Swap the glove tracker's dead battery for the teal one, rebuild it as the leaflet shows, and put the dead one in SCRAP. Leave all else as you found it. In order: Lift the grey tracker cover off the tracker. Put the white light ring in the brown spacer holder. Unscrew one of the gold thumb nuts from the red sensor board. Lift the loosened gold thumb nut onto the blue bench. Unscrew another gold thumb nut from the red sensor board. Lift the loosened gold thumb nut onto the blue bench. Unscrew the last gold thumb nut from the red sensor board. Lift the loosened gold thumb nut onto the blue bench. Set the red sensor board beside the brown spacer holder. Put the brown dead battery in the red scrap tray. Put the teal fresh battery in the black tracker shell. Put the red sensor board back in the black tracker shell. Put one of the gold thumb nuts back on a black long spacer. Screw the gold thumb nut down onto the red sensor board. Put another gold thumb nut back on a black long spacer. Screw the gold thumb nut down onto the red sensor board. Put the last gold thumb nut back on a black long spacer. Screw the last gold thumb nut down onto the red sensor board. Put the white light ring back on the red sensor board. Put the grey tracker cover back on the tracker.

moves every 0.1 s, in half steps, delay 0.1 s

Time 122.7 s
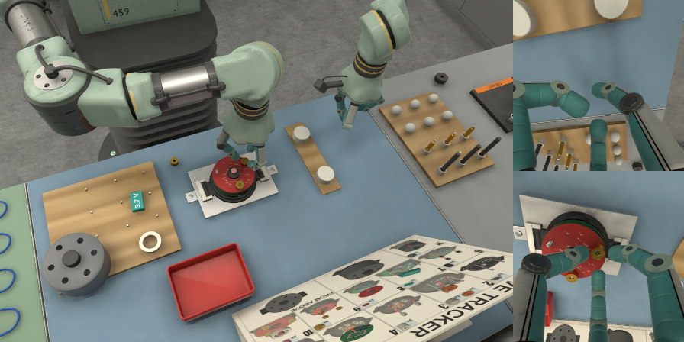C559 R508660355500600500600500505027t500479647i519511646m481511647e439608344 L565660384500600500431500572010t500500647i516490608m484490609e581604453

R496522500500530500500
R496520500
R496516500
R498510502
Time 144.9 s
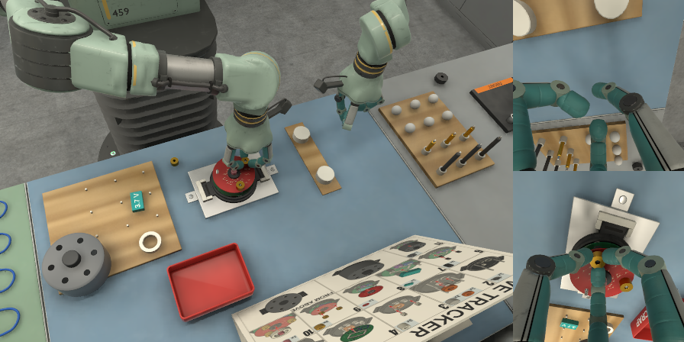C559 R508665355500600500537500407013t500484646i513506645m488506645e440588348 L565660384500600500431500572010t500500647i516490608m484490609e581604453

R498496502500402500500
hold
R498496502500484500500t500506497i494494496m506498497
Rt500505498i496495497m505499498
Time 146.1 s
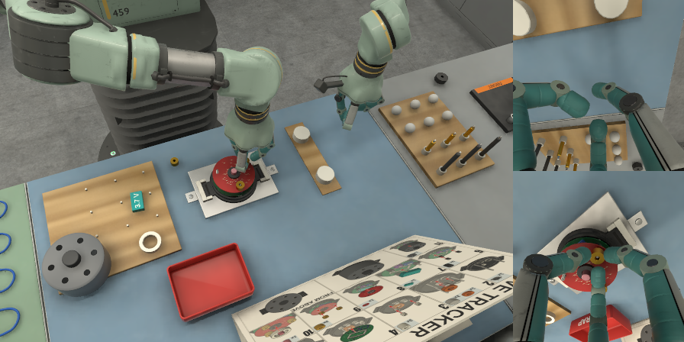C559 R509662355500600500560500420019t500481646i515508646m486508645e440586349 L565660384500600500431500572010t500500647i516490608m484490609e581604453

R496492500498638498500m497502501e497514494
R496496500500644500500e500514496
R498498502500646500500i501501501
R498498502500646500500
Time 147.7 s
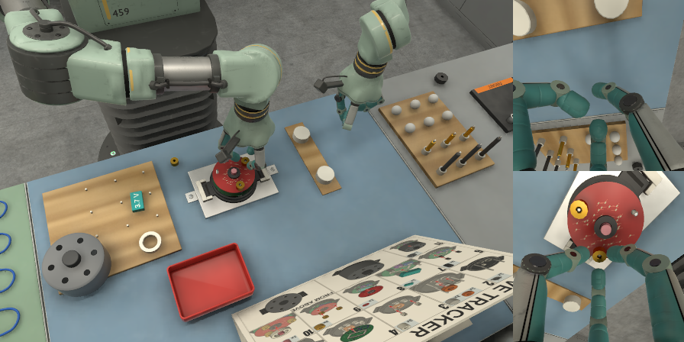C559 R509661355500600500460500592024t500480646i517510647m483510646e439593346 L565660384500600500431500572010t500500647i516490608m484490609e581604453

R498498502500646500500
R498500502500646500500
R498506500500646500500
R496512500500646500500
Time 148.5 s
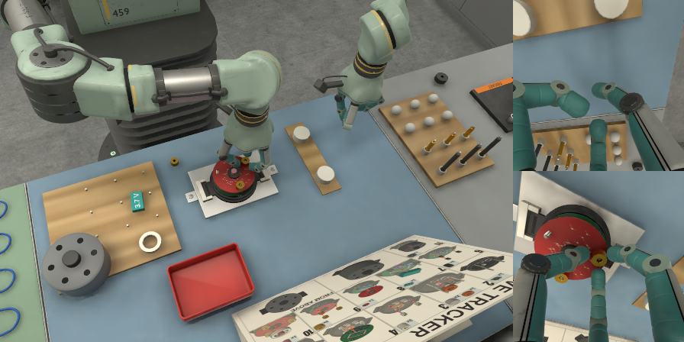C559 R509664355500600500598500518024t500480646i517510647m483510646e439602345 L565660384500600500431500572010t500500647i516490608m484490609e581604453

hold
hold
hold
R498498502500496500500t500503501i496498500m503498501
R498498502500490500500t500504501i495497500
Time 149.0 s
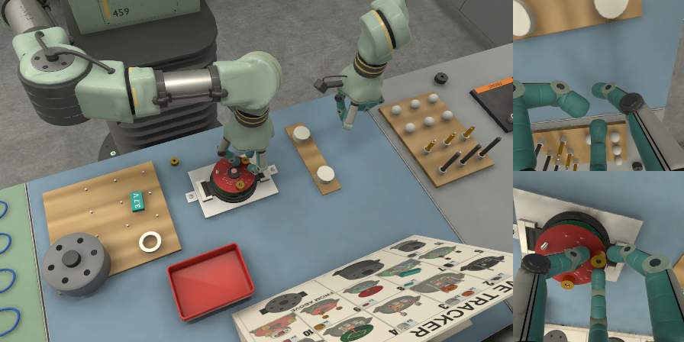C559 R509665355500600500599500512023t500480646i517510647m483510646e439602345 L565660384500600500431500572010t500500647i516490608m484490609e581604453

R498498502500474498500t500505500i496498500m504498500
R498498500498454498500t500503499i496498498m504498498
R496498500498418500500t500506497i492496496m508496496
R498496500498386500500t500505497i494496496m505497497
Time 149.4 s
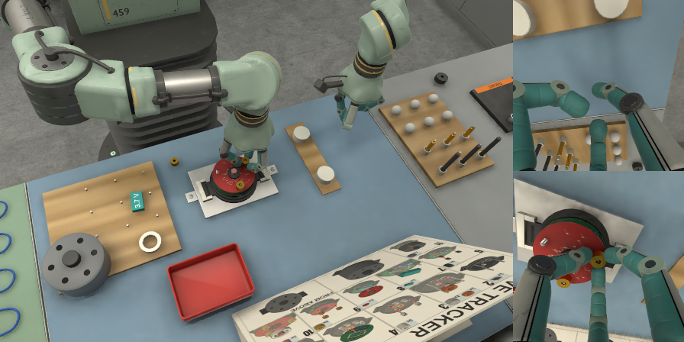C559 R509665355500600500595500530015t500484647i513509647m487507646e439601345 L565660384500600500431500572010t500500647i516490608m484490609e581604453

R498496502500364500500t500503498i495495497e506488505
R498496502500358500500t500504498i494494497m504498498
R496496502500356500500t500505498i493493496m506497497
R496496500500354500500t500506498i492493496m507497497
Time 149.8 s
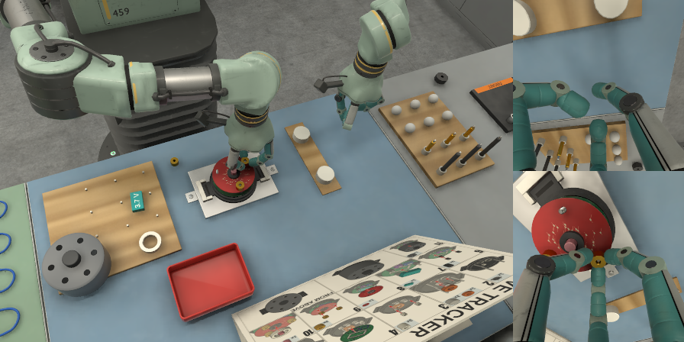C559 R509665355500600500545500589014t500484646i513509646m489506645e439598345 L565660384500600500431500572010t500500647i516490608m484490609e581604453

R496496500500354500500t500507497i491492494m508496496
R498498500500354500500i490491494m509495496
R498498500498354500500m509495495
R498496500498354500500
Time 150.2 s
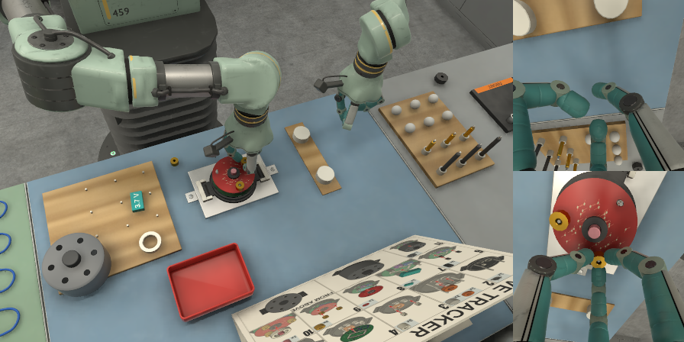C559 R509665355500600500460500592013t500485646i513509646m489507646e439595346 L565660384500600500431500572010t500500647i516490608m484490609e581604452

R498496500500354500500
R498498500500354500500
R498498500500354500500
R498498500500354498500
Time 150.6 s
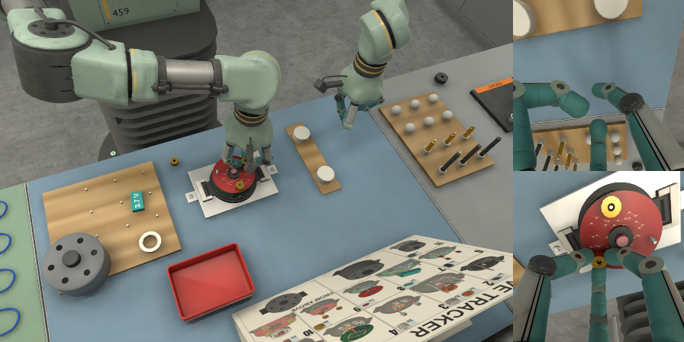C559 R508665355500600500404500528012t500485646i512509646m489507645e440592347 L565660384500600500431500572010t500500647i516490608m484490609e581604452

R498498498500354498500
R498498498500354498500i491490494
R498498498498354500500
R498498500498354500500
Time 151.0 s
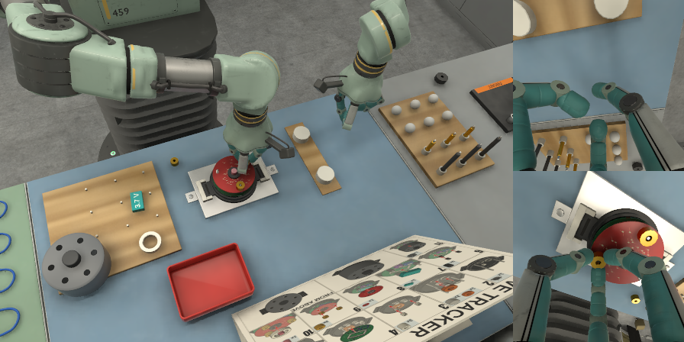C559 R508665355500600500417500444012t500485646i512508646m488506645e440590347 L565660384500600500431500572010t500500647i516490608m484490609e581604452

R498498500500354500500
R500496500500364500500
R500496500500404500500
R500496502500450500500i492491495m510497496
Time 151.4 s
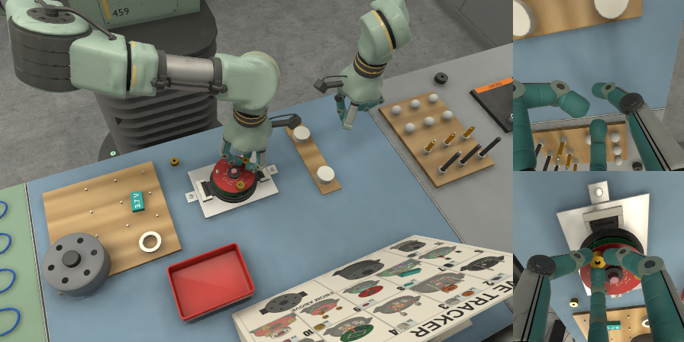C559 R508665355500600500479500402013t500484646i512507646m489506645e440589348 L565660384500600500431500572010t500500647i516490608m484490609e581604452

hold
hold
hold
R500492502500502498500t500506497i493493496m507497496
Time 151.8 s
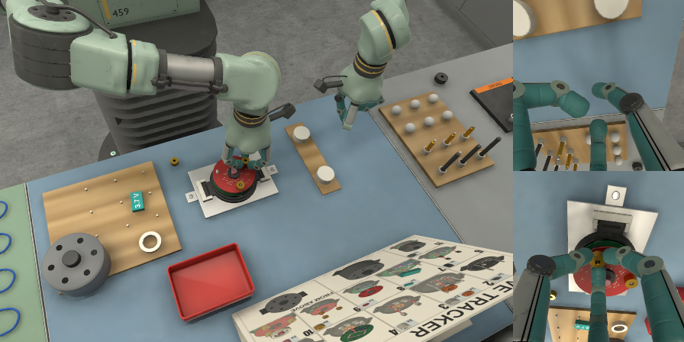C559 R508665355500600500501500400013t500484646i513507646m489506646e440588348 L565660384500600500431500572010t500500647i516490608m484490609e581604453

R500488502500508498500t500502499i498498499m502499499
R500482502500528498500t500499500i501500500m499500500
R498478504500552500500t500498500i502501500m498501500
R498480504500588500500t500497500i502501499m497501500
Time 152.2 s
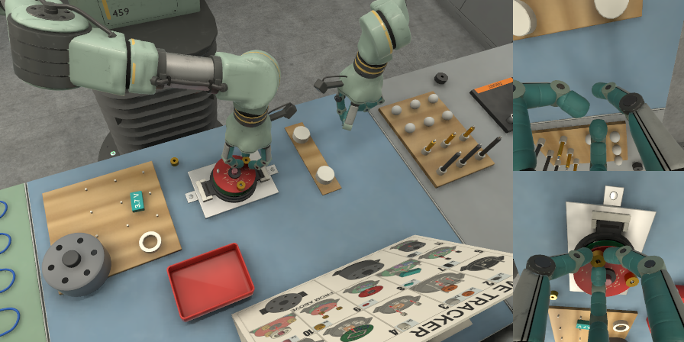C559 R509664355500600500496500400015t500484646i514508647m488507646e440588348 L565660384500600500431500572010t500500647i516490608m484490609e581604453

R498486502500618500500i503502500m497502500e502510498
R498492502500638500500m496502500
R496496500500644500500
R496498500500644500500i501501500
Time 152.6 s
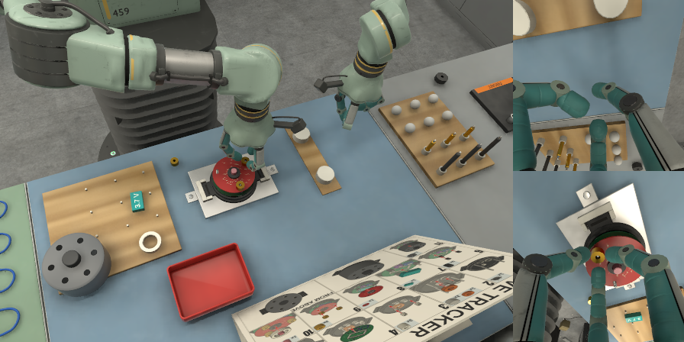C559 R509661355500600500438500422021t500481646i516509646m485509646e440588348 L565660384500600500431500572010t500500647i516490608m484490609e581604453

R496498502500644500500m499501501
R498498504500646500500
R498498502500646500500
R498498502500646500500
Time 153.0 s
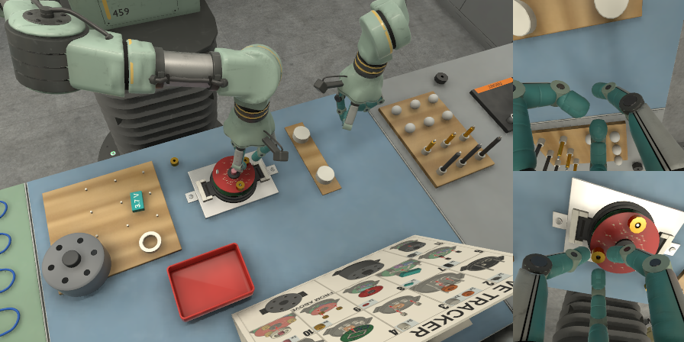C559 R509661355500600500400500508023t500481646i517510646m483510647e439590347 L565660384500600500431500572010t500500647i516490608m484490609e581604453

R498498502500644500500
R498496502500644500500
R496496502498646500500
R496498502500646500500
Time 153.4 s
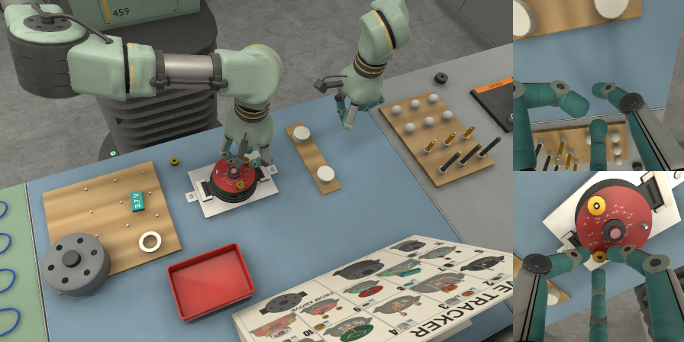C559 R509661355500600500442500582023t500481646i517510646m483510647e439591347 L565660384500600500431500572010t500500647i516490608m484490609e581604453

R498498502500646500500
R498500502500644498500e504524496
R498500502500644500500
R496506502500644500500
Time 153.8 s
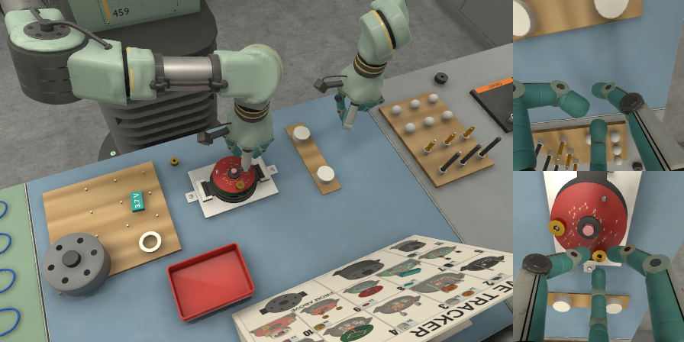C559 R509661355500600500526500596023t500481646i517510646m483510647e439594346 L565660384500600500431500572010t500500647i516490608m484490609e581604453

R496510500500646500500
R498516500500646500500
R498514502500638500500e502538496
R498510502500596500500e504532498
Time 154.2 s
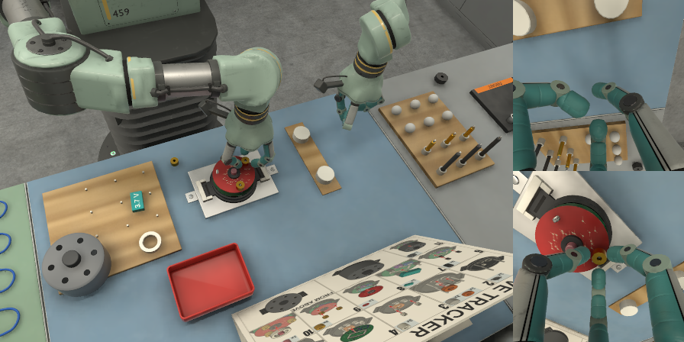C559 R509663355500600500586500551023t500481646i517510646m483510647e439598345 L565660384500600500431500572010t500500647i516490608m484490609e581604453

R496502502500550500500
hold
hold
hold
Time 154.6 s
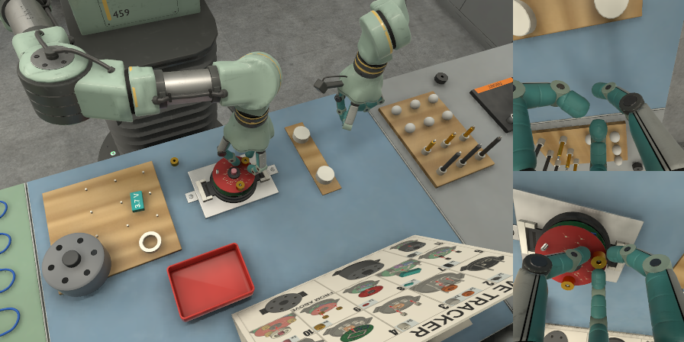C559 R509665355500600500599500511023t500481646i517510646m483510647e439602345 L565660384500600500431500572010t500500647i516490608m484490609e581604453

R498498502498496498500t500504500i497498500m504498500
R498498500500490498500i496498500m504497500
R498498500500474500500t500504500i496498500
R496498500500454500500t500502499i496498498m504497498
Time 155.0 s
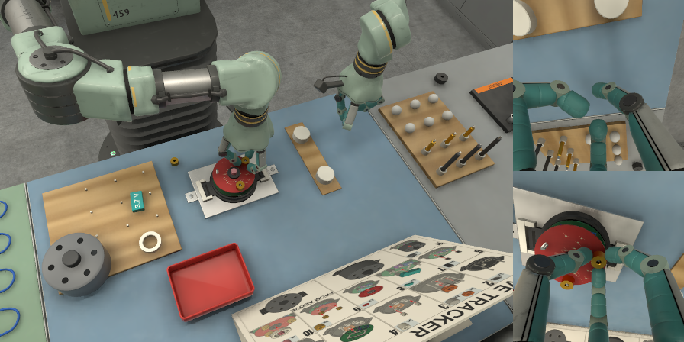C559 R509665355500600500599500517017t500484646i515508647m486508647e439601345 L565660384500600500431500572010t500500647i516490608m484490609e581604453

R498496502498418500500t500505498i492496496m508496496
R498498502500384500500t500503498i495496497m505497497
R498496502500364500500t500504498i495495497m505498497
R498496500500356500500t500504498i494494496m506498497
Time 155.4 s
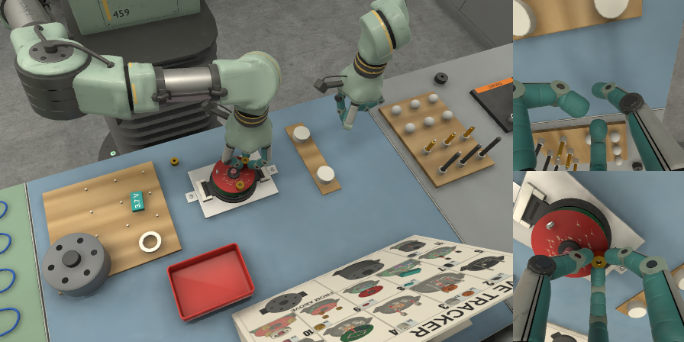C559 R509665355500600500572500570014t500485646i513509646m488506646e439599345 L565660384500600500431500572010t500500647i516490608m484490609e581604453

R496496500500354500500t500505498i493493496
R498496500500352500500t500506497i492493495m507497496
R498496500498354500500i491492495m508496496
R498496500498354500500
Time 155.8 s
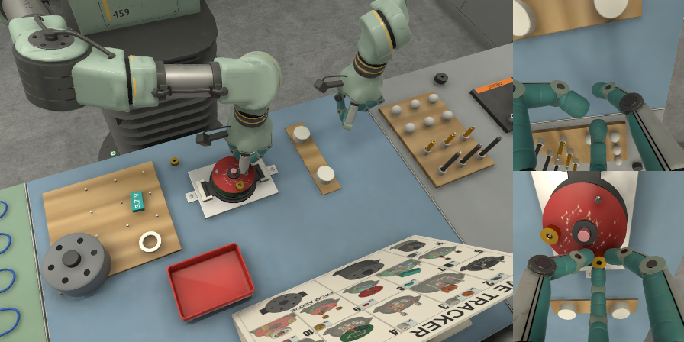C559 R509665355500600500503500600013t500486645i513509646m489506645e439596346 L565660384500600500431500572010t500500647i516490608m484490609e581604452

R498498500500354500500
R498498500500352500500
R498498500500352500500
R498498500500352498500i492491495
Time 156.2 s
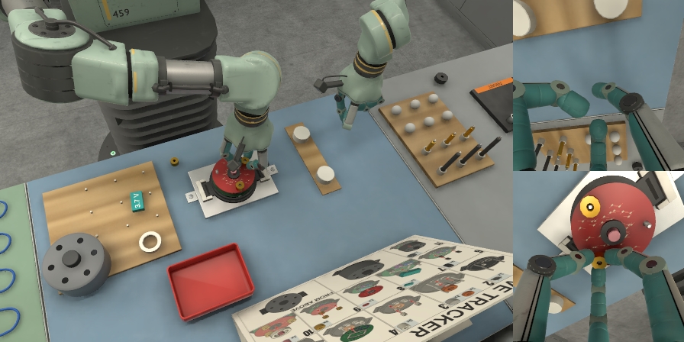C559 R509665355500600500418500557013t500486645i513509646m489507645e440592347 L565660384500600500431500572010t500500647i516490608m484490609e581604452

R498498500500354498500
R498498500500354498500
R498496498498354500500
R498496500498354500500
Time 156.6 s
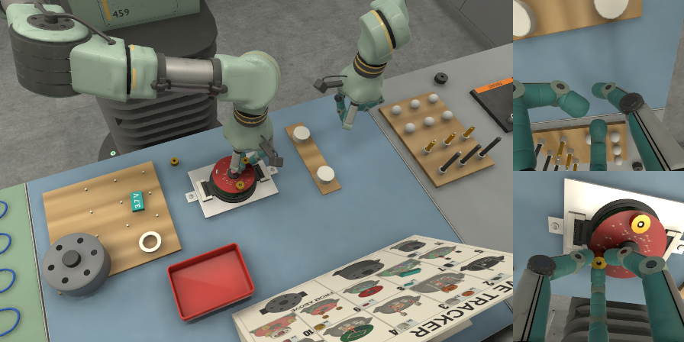C559 R508665355500600500404500472013t500485645i513508646m488506645e440590348 L565660384500600500431500572010t500500647i516490608m484490609e581604452

R498496500500354500500
R498496500500352500500
R500496500500352500500
R500494500500352498500
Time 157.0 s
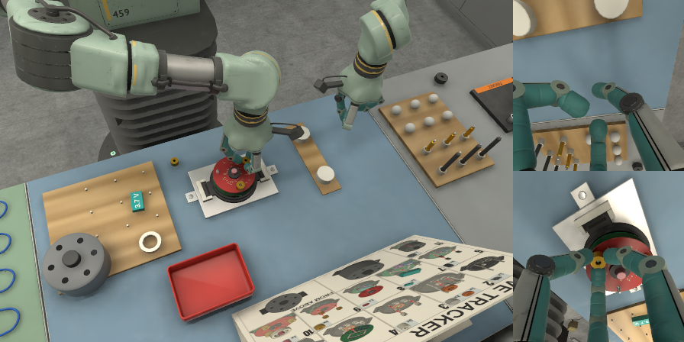C559 R508665355500600500461500408013t500485645i513507646m489506645e440589348 L565660384500600500431500572010t500500647i516490608m484490609e581604452

R498496500500354498500
R498496502500354500500
R498496502500354500500
R500494502500362500500
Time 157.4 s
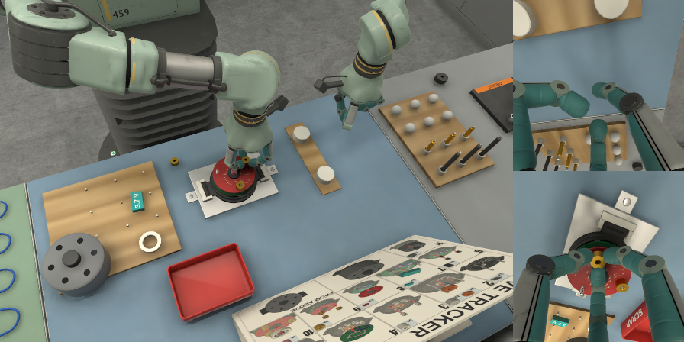C559 R508664355500600500536500407013t500484646i513507646m489506645e440588349 L565660384500600500431500572010t500500647i516490608m484490609e581604452

R498492502500402500500
R498490502
R496492502500484500500
Rt500505499i495495497m503499499
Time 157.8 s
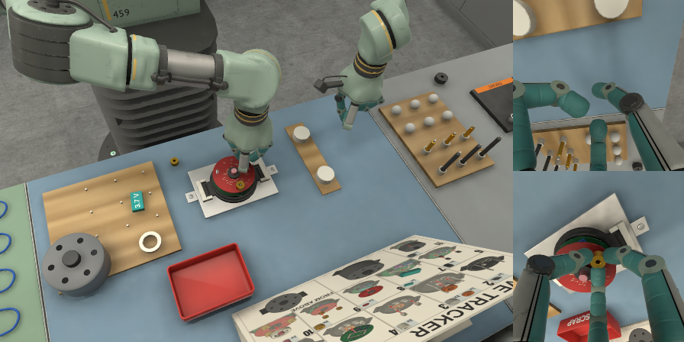C559 R509663355500600500579500439013t500484646i513507646m489506645e440586349 L565660384500600500431500572010t500500647i516490608m484490609e581604453

hold
R498498502t500505498
hold
R498496502
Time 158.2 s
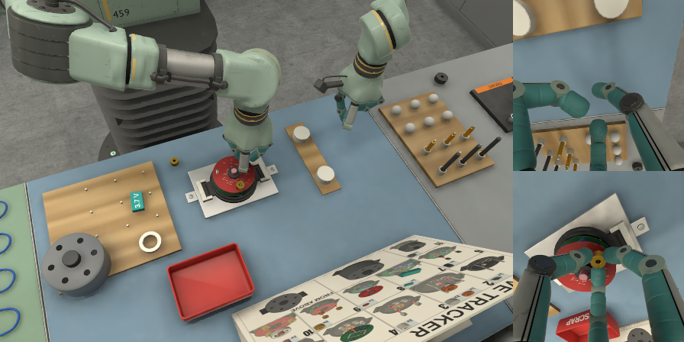C559 R509663355500600500579500439013t500484646i514507646m489506646e440586349 L565660384500600500431500572010t500500647i516490608m484490609e581604453

R494488503500504500500
R487482505500516500500
R468482513500550500500
R448486521500586500500
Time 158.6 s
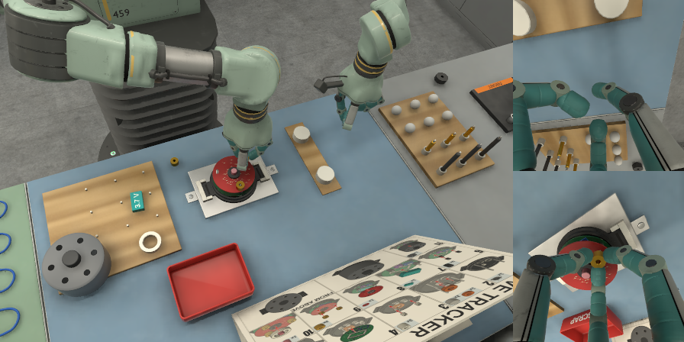C559 R508662355500600500575500434013t500484646i514507646m489506646e440586349 L565660384500600500431500572010t500500647i516490608m484490609e581604452

R431492527500612500500
R423494528500622500500t500506497i493494496m505497497e441498468
R420496530500628500500t500507496i492494495m506496496
R420498532500632500500
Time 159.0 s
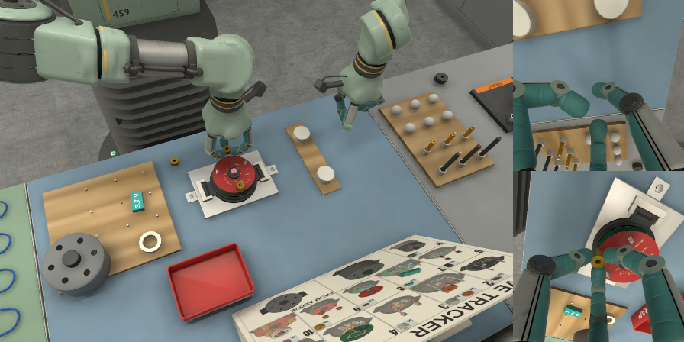C559 R495661360500600500511500401013t500484646i514507646m489506645e428583344 L565660384500600500431500572010t500500647i516490608m484490609e581604452

R422506532500634500500i491493495
R424516530500634500500
R437534523500634500500
R454554517500632500500
